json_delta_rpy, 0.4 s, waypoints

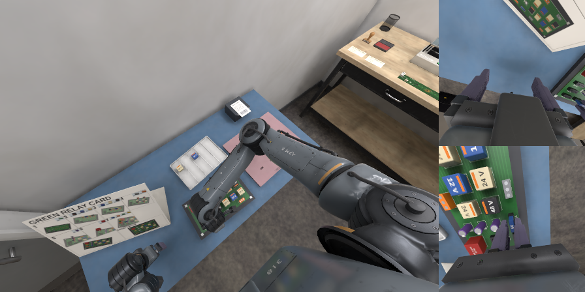R 234 -29 914, 0 0 -100, -100 6 0, 16. L 275 250 960, 0 0 -100, 17 -99 0, 94. Base. Camera 209 -38 1738, 34 -27 -90, -61 -79 0

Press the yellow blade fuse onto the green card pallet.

{"right": {"position": {"x": 16.4, "y": -64.6, "z": 32.4}, "rotation": {"roll": 0.1, "pitch": -0.1, "yaw": 0.5}, "grip": 0.25}, "left": {"position": {"x": 0.3, "y": 0.0, "z": -0.4}}, "base": {"forward": -0.1, "left": 0.1, "turn_left": 0.0}}
